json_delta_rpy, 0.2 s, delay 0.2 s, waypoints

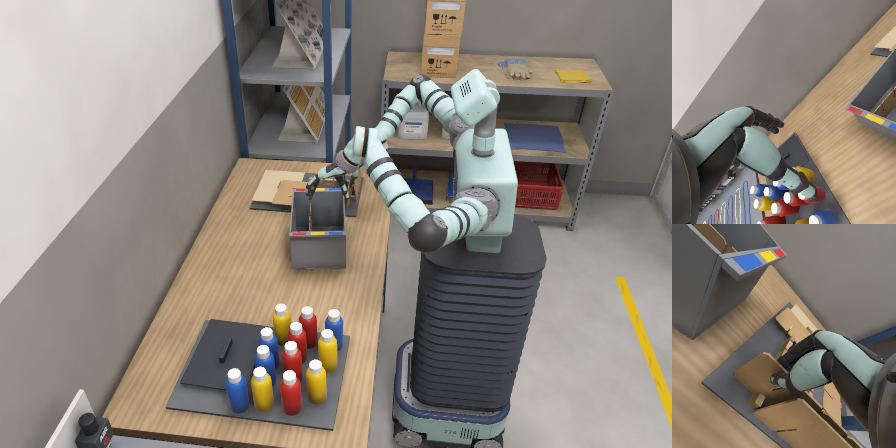R 455 -271 109, 0 0 -100, 100 0 0, 0, tips 12 33 104, 18 44 104, 4 44 106. L 450 272 423, 0 0 -100, -100 0 0, 81, tips 13 10 103, 18 -89 104, 3 -90 105. Base. Camera 246 1574 1307, 11 -79 -60, -99 -13 -1

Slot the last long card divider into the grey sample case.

{"right": {"position": {"x": 0.7, "y": 20.0, "z": 0.2}, "thumb": {"thumb_x": 1.2, "thumb_y": 12.1, "thumb_z": -4.5}, "index": {"index_x": -0.8, "index_y": -5.9, "index_z": -2.6}, "middle": {"middle_x": 0.5, "middle_y": -6.4, "middle_z": -3.1}}, "left": {"position": {"x": 0.0, "y": 0.6, "z": -0.1}, "rotation": {"roll": 0.1, "pitch": 0.1, "yaw": 0.0}}, "base": {"forward": 0.4, "left": -0.4, "turn_left": 0.0}}
